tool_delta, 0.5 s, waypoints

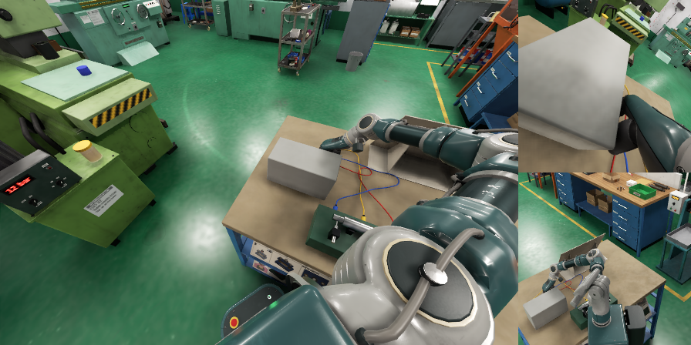R 282 563 481, 3 99 -14, -86 10 51, 7, tips 12 35 124, 23 56 126, 5 59 125, -10 43 56, -22 41 51. Base. Head -30 52. Camera 614, 0 79 61, 100 0 0

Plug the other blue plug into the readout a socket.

R508499502500501500493t509528488i498484493m501487494r500500500l501499501 B500500500 E501500
